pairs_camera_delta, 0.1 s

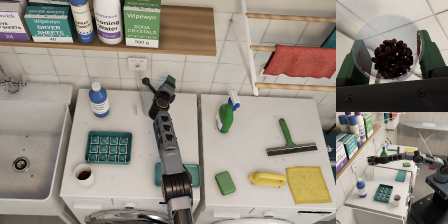R -4 -123 1489, 17 -61 78, 52 -61 -59, 60. Camera 1424, 6 -51 -86

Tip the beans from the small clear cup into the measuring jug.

position x=-1 y=-1 z=+1 rotation rx=-0.2 ry=+2.2 rz=-3.0 grip=-3
